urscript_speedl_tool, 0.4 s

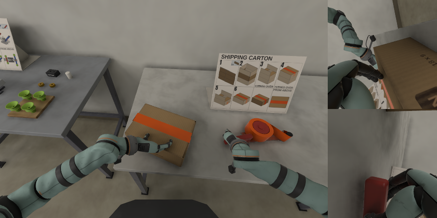R 324 586 309, 62 71 34, -47 0 88, 31, tips 15 16 104, 18 60 106, 4 59 105. L -23 507 267, 36 56 75, -92 7 39, 81, tips 11 8 102, 17 -84 105, 3 -90 105. Base. Head 0 45. Camera 620, 0 76 64, 100 0 0

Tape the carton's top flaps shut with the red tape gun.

speedl(in_tool([0.000, 0.000, 0.000, 0.00, 0.00, 0.00]), a=5) # right
rq_move(101) # right
set_thumb([-0.001, -0.006, 0.000]) # right
set_index([0.000, 0.007, 0.000]) # right
set_middle([0.000, 0.010, 0.000]) # right
speedl(in_tool([0.000, 0.000, 0.000, 0.00, 0.00, 0.00]), a=5) # left
rq_move(42) # left
set_thumb([-0.002, 0.001, -0.001]) # left
set_index([0.000, 0.000, 0.000]) # left
set_middle([0.000, 0.000, 0.000]) # left
set_base([0.000, 0.000, 0.000])
set_head([0.00, 0.00])
